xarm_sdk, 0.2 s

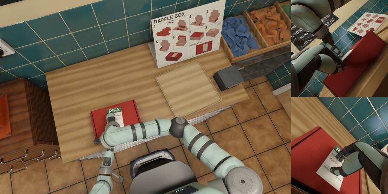R 452 134 96, 2 -1 -100, 99 -14 2, 27, tips 13 20 104, 17 59 105, 4 59 105. L 342 169 73, 65 -27 -71, -65 29 -70, 0, tips 11 -36 104, 16 -41 105, 3 -40 104. Base. Camera 251 31 1010, 28 -10 -95, -33 -94 1
right.set_servo_cartesian([452.3, 134.2, 96.1, 178.6, 0.2, 81.7])
right.set_gripper_position(281)
right.move_thumb(12.7, 19.6, 104.5)
right.move_index(17.4, 59.1, 105.3)
right.move_middle(3.9, 58.6, 105.4)
left.set_servo_cartesian([341.8, 169.5, 73.4, -135.3, 0.9, -113.4])
left.set_gripper_position(0)
left.move_thumb(10.6, -35.9, 103.6)
left.move_index(15.8, -40.6, 104.7)
left.move_middle(2.9, -39.6, 104.3)
base.move(0.0, 0.0, 0.0)

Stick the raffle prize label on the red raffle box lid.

right.set_servo_cartesian([452.8, 148.3, 94.5, 178.6, 0.2, 81.8])
right.set_gripper_position(278)
right.move_thumb(12.9, 19.7, 104.5)
right.move_index(17.5, 59.4, 105.3)
right.move_middle(4.1, 58.3, 105.3)
left.set_servo_cartesian([342.6, 148.0, 61.7, -131.6, 0.4, -107.2])
left.move_thumb(15.2, -53.8, 95.6)
left.move_index(16.6, -28.1, 98.8)
left.move_middle(3.7, -35.9, 102.1)
base.move(0.0, -0.2, 0.0)
